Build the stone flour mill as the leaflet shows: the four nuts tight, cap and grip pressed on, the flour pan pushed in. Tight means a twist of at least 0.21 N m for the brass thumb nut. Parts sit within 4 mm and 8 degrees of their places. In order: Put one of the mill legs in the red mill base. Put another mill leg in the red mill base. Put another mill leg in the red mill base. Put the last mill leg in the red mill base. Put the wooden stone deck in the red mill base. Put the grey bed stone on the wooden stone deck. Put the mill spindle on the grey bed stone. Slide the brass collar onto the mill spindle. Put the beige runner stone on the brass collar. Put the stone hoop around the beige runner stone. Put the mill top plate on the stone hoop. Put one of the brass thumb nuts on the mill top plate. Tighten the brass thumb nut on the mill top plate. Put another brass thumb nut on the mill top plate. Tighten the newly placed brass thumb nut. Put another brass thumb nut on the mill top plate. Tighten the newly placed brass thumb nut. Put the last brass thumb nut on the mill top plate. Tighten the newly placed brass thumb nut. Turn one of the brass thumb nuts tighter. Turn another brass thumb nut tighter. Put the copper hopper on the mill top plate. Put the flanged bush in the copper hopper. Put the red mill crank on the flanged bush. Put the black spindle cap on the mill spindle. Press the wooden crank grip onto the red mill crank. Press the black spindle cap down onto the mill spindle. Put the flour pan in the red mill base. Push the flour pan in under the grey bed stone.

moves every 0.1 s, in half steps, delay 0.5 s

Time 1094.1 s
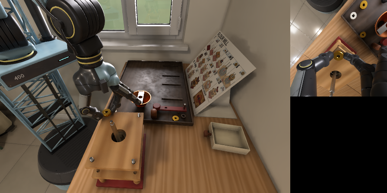C540 R460580330500600499582501558025t500474676i530615665m500522678r470610669e387427362

Ri500495503r500495503
Ri500495503r500495503
Ri500495503r500495503
Ri500495503r500495503
Ri500495503r500495503
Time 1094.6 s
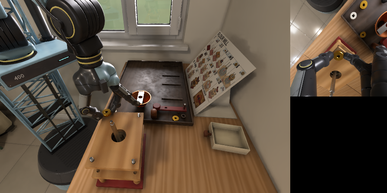C540 R460580330500600499581501558025t500474676i530606671m500522678r470603673e387427362

Ri500495503r500495503
Ri500495503r500495502
Ri500495502r500495502
hold
hold
hold
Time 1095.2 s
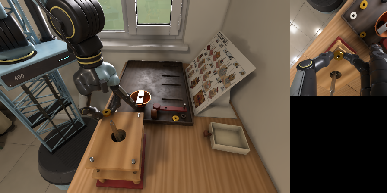C540 R460580330500600499581501558025t500474676i530595678m500522678r470593679e387427362

hold
Rt500505499i500496502m500493498r500496502
Rt500502499i500499500m500497499r500499501
Rt500499500i500501499m500501500r500501500
Ri500503499
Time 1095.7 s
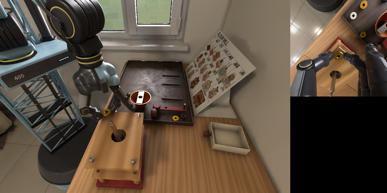C540 R460580330500600499581501558025t500474676i530584683m500522678r470582684e387427362

Rt500499500i500503499m500501500
R500498500t500499500m500501500
Rt500497500i500511495m500503500r500513494
Rt500495500i500522489m500504500r500514494
Rt500496500r500515493
Rt500498500i500521488r500524486
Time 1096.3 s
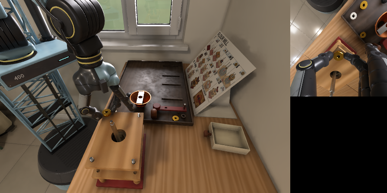C540 R460580330500600499581501558027t500473676i530584683m500524678r470581684e387427362

R500500500500498500500i500521486r500518489
R500500500500482500500i500516489m500501500r500521486
R500500500500462500500r500511492
R499500498500434500500i500512490
R500500500500412500500r500505496
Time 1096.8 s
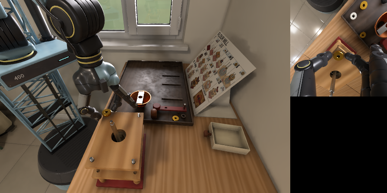C540 R460580330500600499581501558036t500469676i530598676m500528678r470597677e387427362

R500500500500402500500r500505495
R500500500501400502500i500508493r500505495
R500500500501400502500i500505496r500505496
R500500497500400500500i500504496
R499502498500402500500i500501499r500508493
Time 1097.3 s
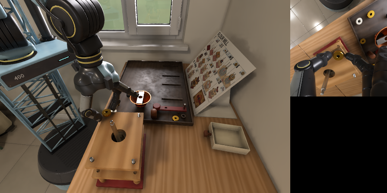C540 R460580330500600499557501582037t500469676i530616664m500529678r470618663e386427360

R499502498500402500500r500505496
R500500500500400500500
R500500500501402502500
R500502500501420502500
R502502499502440499500
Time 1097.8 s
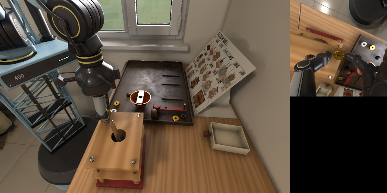C540 R460580329500600499471501596037t500469676i530624657m500529678r470621660e381429352

R500500500502466499500
hold
R500500500
hold
Rt500502500m500499500
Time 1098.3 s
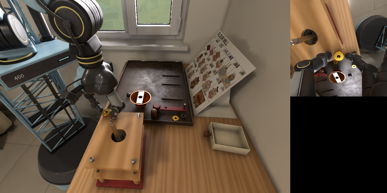C540 R460580329499600499410500545037t500469676i530625657m500529678r470625657e376433342

Rt500505500m500495500
Rt500505500
Rt500505500m500495500
Rt500505500m500495500
Rt500505500m500495500
Rt500502499m500497499r500499501
